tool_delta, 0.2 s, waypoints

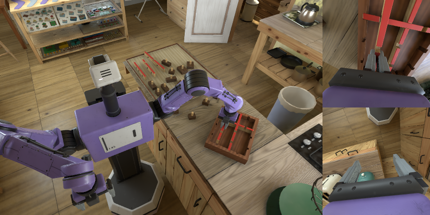R -223 730 220, 0 100 0, 90 0 43, 94. L 371 969 704, 0 100 0, 88 0 -48, 11. Base. Camera 1067, 0 75 66, 100 0 0

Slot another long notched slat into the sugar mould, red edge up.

R501500500 L500499510500500499489 B500500500
